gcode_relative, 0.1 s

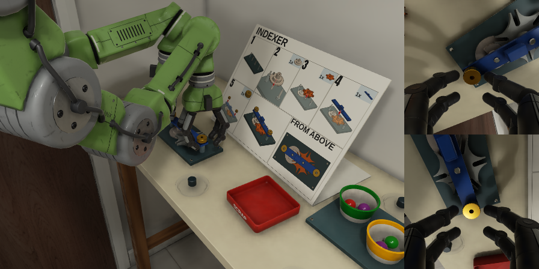R 479 20 60, -3 -7 -100, 95 -30 0, 35, tips 19 -26 147, 18 26 147, -18 25 147, -18 -25 147. L 471 195 60, -12 8 -99, -55 -84 0, 35, tips 18 25 147, 18 -26 147, -18 -25 146, -18 25 146. Base. Camera 66 -574 569, 47 68 -56, 82 -57 -1

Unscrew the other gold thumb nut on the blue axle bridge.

T1 G91 G1 X0.6 Y-0.2 Z-0.6 A0.0 B0.0 C0.4 S21.9
T1 M100 (thumb) 0.0 6.0 0.0
T1 M100 (index) 0.0 -6.0 0.0
T1 M100 (middle) 0.0 -5.0 0.0
T1 M100 (ring) 0.0 5.0 0.0
T2 G91 G1 X-0.4 Y0.3 Z0.2 A0.0 B0.0 C0.0 S23.4
T2 M100 (thumb) 0.0 -5.0 0.0
T2 M100 (index) 0.0 2.0 0.0
T2 M100 (middle) 0.0 6.0 0.0
T2 M100 (ring) 0.0 -6.0 0.0
